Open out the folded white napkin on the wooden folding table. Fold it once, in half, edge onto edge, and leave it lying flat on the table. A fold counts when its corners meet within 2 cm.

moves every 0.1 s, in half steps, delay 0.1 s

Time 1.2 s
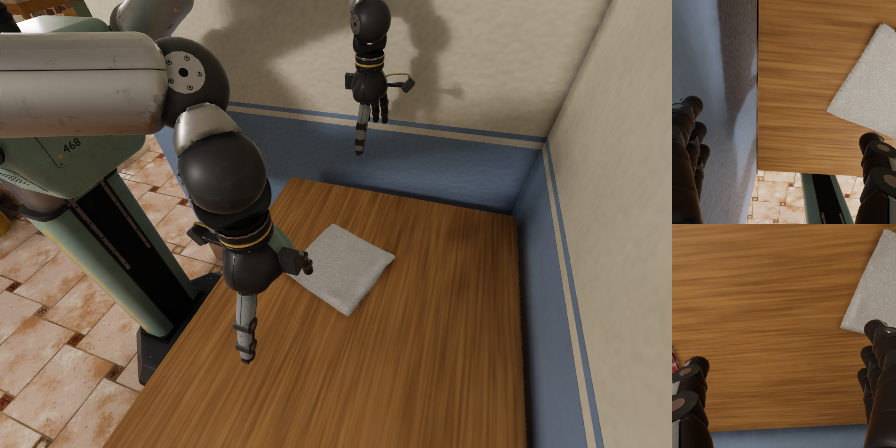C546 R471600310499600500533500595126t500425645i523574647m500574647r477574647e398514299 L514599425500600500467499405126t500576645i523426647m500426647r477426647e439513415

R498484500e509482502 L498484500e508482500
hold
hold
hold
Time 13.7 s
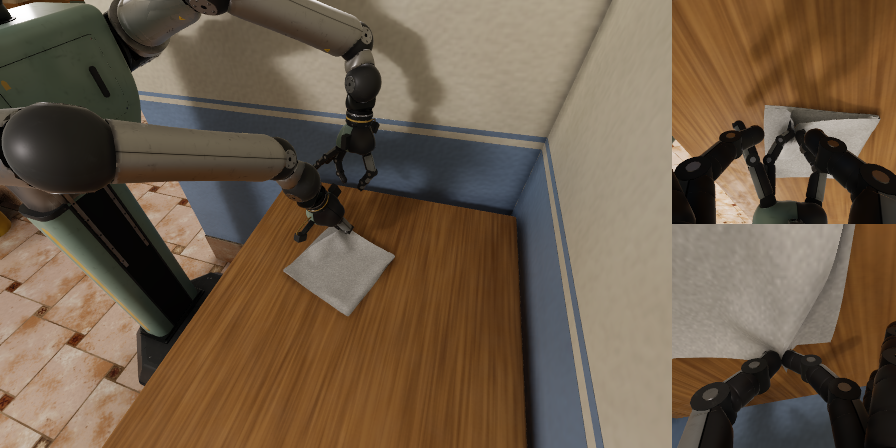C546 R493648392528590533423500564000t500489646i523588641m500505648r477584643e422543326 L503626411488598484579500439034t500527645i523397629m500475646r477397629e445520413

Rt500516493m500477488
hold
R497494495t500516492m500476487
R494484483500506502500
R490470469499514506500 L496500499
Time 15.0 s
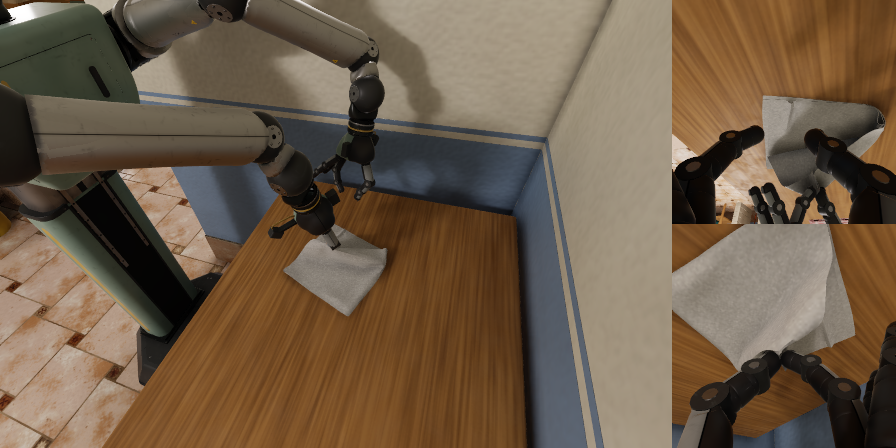C546 R487633368519596521453490588000t500489646i523588641m500505648r477584643e416531313 L501632407480595475578500437034t500527645i523397629m500475646r477397629e450525418

R489492464498518511500 L477552468487502509500
R492496483 L477552468493500504500
R494496493498502502500 L478544472
L484534481
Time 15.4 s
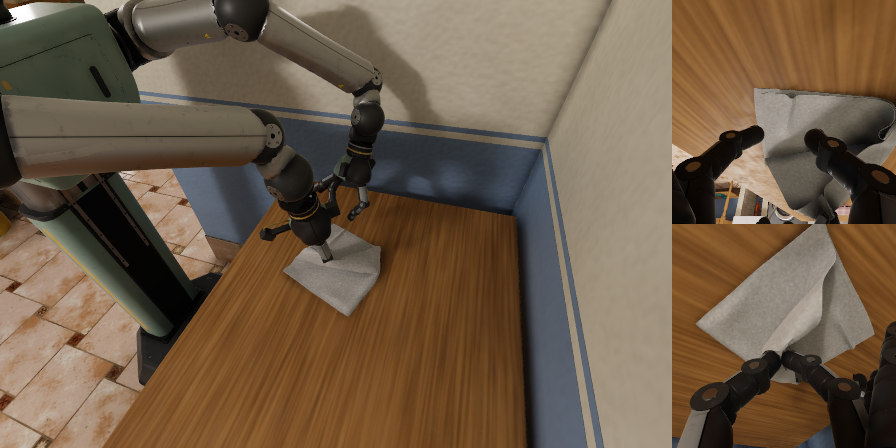C546 R485632360514597518466488593000t500489646i523588641m500505648r477584643e415530311 L496643399472590467577500436034t500527645i523397629m500475646r477397629e454534421

R498498500 L492516491
hold
hold
hold
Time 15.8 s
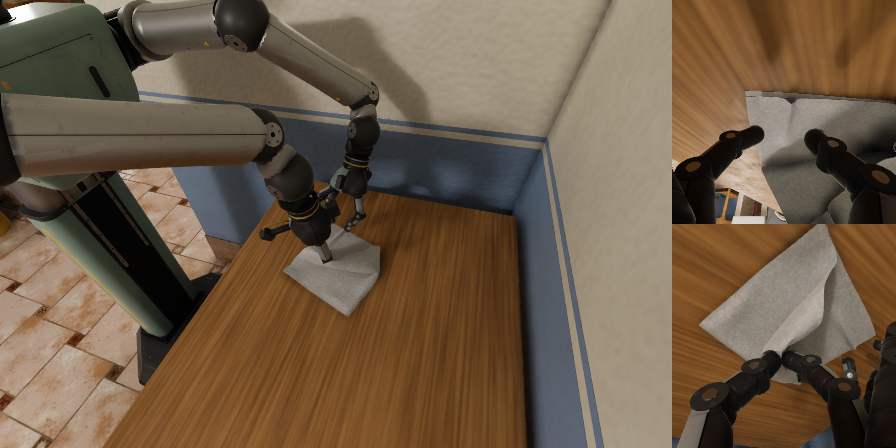C546 R485631360514598517467488594000t500489646i523588641m500505648r477584643e415530311 L494648397472590467577500436034t500527645i523397629m500475646r477397629e454537419

L496498501
hold
L498502498
L497510495500502500500
L496518489500504500500
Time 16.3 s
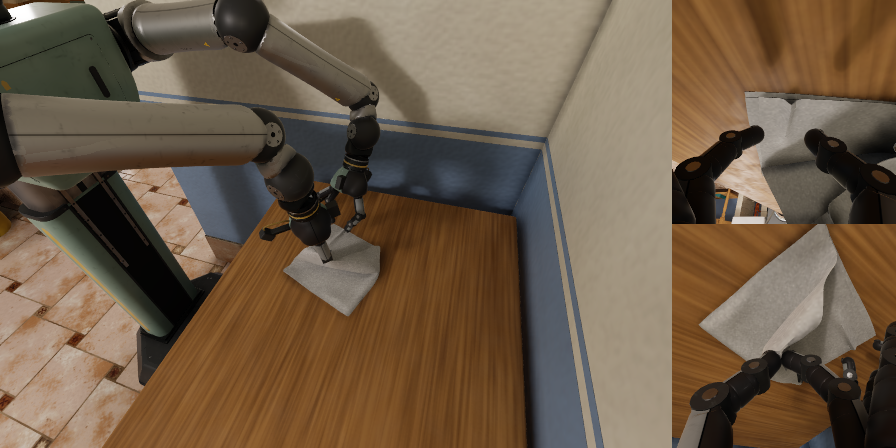C546 R485631360514598517467488594000t500489646i523588641m500505648r477584643e415530311 L494648396472590467577500436034t500527645i523397629m500475646r477397629e454537419

L495522487
L496518489500502500500
L494508493
L496500499
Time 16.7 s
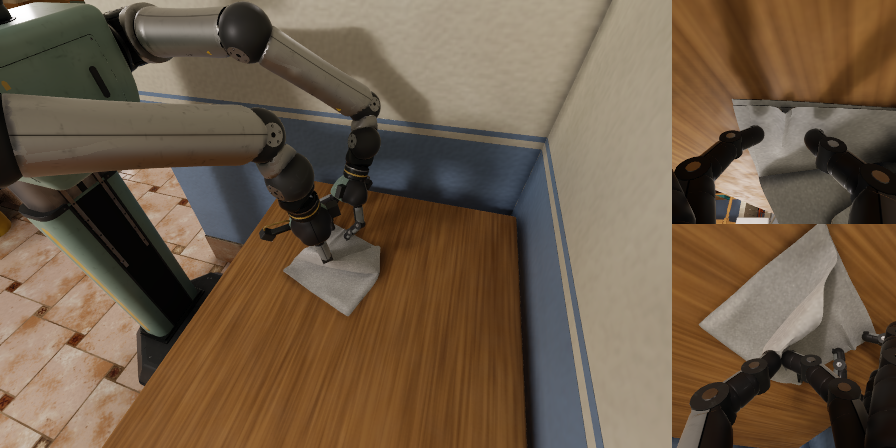C546 R485631360514598517467488594000t500489646i523588641m500505648r477584643e415530311 L494653394471590467575500434034t500527645i523397629m500475646r477397629e454542418

hold
hold
hold
L500502500e502518502
L500504500e502526500
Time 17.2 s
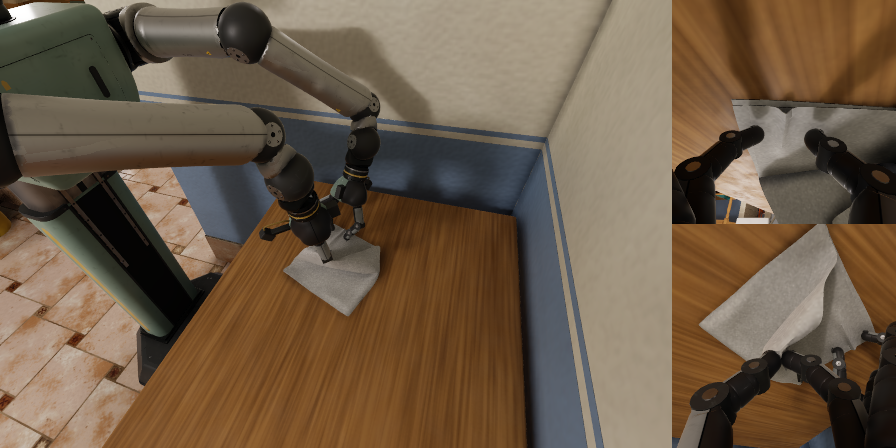C546 R485631360514598517467488594000t500489646i523588641m500505648r477584643e415530311 L494653394472590467575500434034t500527645i523397629m500475646r477397629e454542418

L498506498498500500500e502526500
L496504501
L496504501
R498498500 L498498500
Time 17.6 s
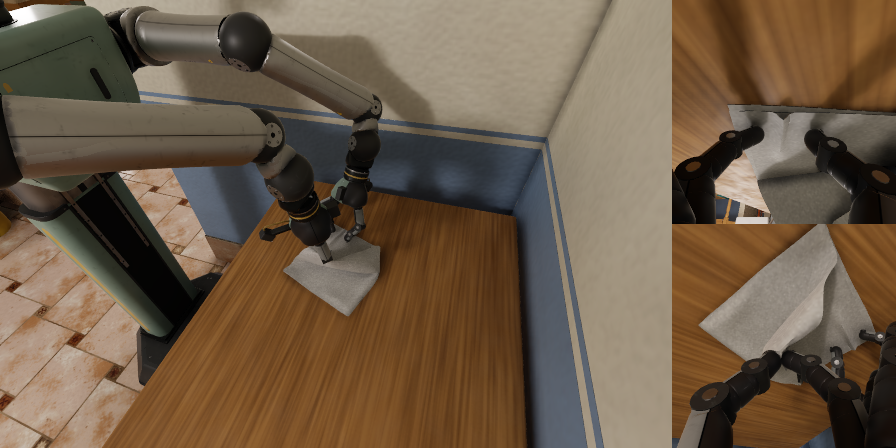C546 R485631360514598517467488594000t500489646i523588641m500505648r477584643e415530311 L494654394472590467576500435034t500527645i523397629m500475646r477397629e454545417

hold
hold
L496498501
hold
hold
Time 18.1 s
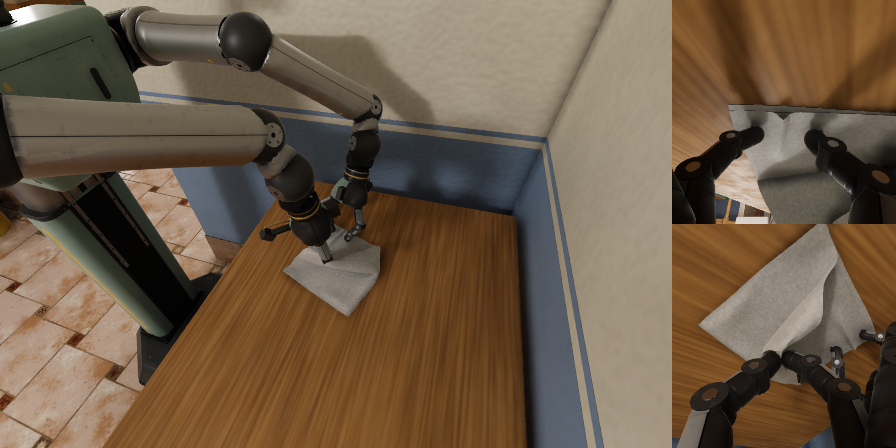C546 R485632360514598517467488594000t500489646i523588641m500505648r477584643e415530311 L494654394471590467576500435034t500527645i523397629m500475646r477397629e454545417

Lt500497500m500502500
Lt500495500m500505500
hold
Lt500495500m500505500
Lt500495500m500505500
Lt500495500m500505500
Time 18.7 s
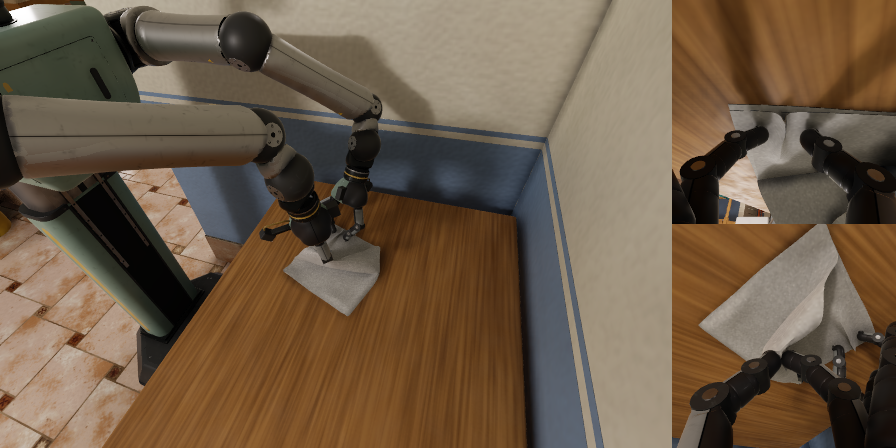C546 R485632360514598517467488594000t500489646i523588641m500505648r477584643e415530311 L494654394471590467576500435025t500522645i523397629m500480646r477397629e454545417

Lt500495500m500505500
Lt500495500m500505500
Lt500495500m500505500
Lt500495500m500505500
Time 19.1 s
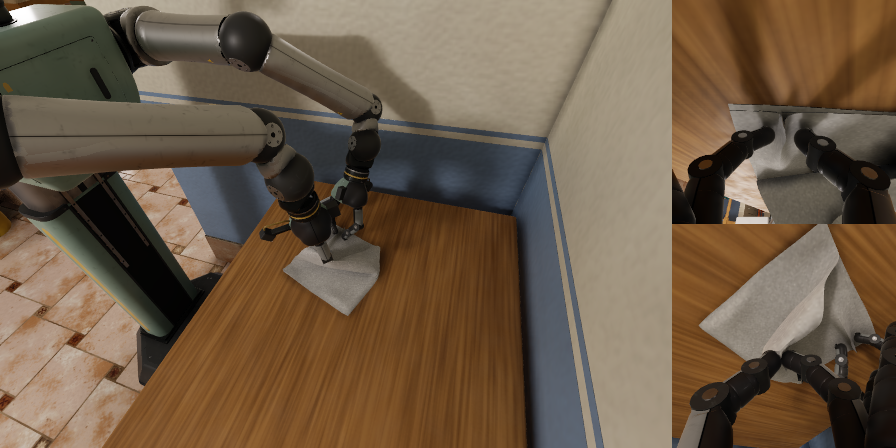C546 R485632360514598517467488594000t500489646i523588641m500505648r477584643e415530311 L494654394471590467576500435014t500517645i523397629m500485647r477397629e454545417

Lt500495500m500505500
Lt500495500m500505500
Lt500495500m500505500
Lt500495500m500505500
